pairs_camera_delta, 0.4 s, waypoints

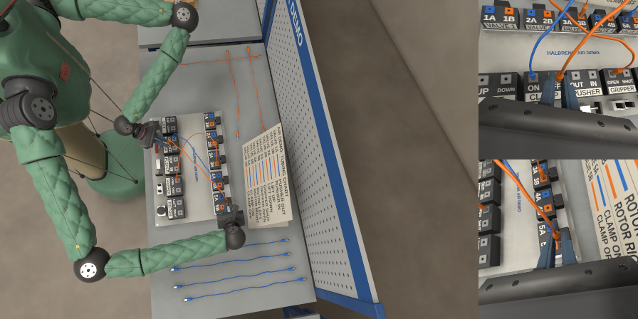R -49 206 1325, -15 -44 89, 99 -12 10, 11. L -341 -77 1401, 66 31 68, -12 94 -32, 11. Base. Camera 2295, 6 -32 -95

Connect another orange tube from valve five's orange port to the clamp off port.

R: position x=-22 y=+8 z=+13 rotation rx=+0.6 ry=+0.0 rz=+0.3 grip=-11 | L: position x=+19 y=+3 z=+17 rotation rx=-0.3 ry=+0.2 rz=-0.1 grip=-11
